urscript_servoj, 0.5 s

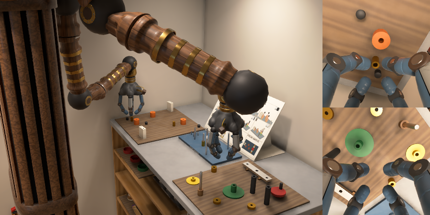R joints 59 69 -114 115 61 -79 -27, 540 -235 161, 0 0 -100, 0 100 0, 40, tips 0 -30 179, 30 0 179, 0 30 179, -30 0 179. L joints 81 7 -47 101 5 -106 32, 465 548 69, 0 0 -100, -42 -91 0, 33, tips 0 26 179, 26 0 178, 0 -26 179, -27 0 179. Torso joints 603. Base. Camera -222 -1219 826, 41 83 -36, 89 -45 -1
servoj([1.0339, 1.2086, -1.9905, 2.0049, 1.0561, -1.3722, -0.4694]) # right
rq_move(203) # right
set_thumb([0.000, -0.030, 0.179]) # right
set_index([0.030, 0.000, 0.179]) # right
set_middle([0.000, 0.030, 0.179]) # right
set_ring([-0.030, 0.000, 0.179]) # right
servoj([1.4165, 0.1262, -0.8139, 1.7600, 0.0933, -1.8440, 0.5514]) # left
rq_move(212) # left
set_thumb([0.000, 0.026, 0.179]) # left
set_index([0.026, 0.000, 0.178]) # left
set_middle([0.000, -0.026, 0.179]) # left
set_ring([-0.027, 0.000, 0.179]) # left
set_torso([0.603])
set_base([0.000, 0.000, 0.0000])

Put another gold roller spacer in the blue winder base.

rq_move(204) # right
set_index([0.029, 0.000, 0.179]) # right
set_middle([0.000, 0.029, 0.179]) # right
set_ring([-0.029, 0.000, 0.179]) # right
servoj([1.4081, 0.1130, -0.8049, 1.6946, 0.0809, -1.7706, 0.5425]) # left
rq_move(219) # left
set_thumb([0.000, 0.021, 0.179]) # left
set_index([0.021, 0.000, 0.178]) # left
set_middle([0.000, -0.021, 0.179]) # left
set_ring([-0.021, 0.000, 0.179]) # left
set_base([0.000, 0.000, -0.0002])
